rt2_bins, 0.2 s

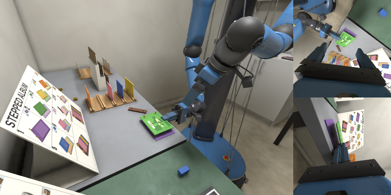R 361 -344 23, 64 -77 0, 0 -1 100, 2. L 451 -250 216, -27 -33 -91, 87 -49 -8, 94. Base. Camera 916 -334 458, -85 -15 -50, -18 98 2

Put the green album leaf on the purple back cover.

0 128 128 128 128 128 128 223 128 128 128 128 128 128 0 128 128 128
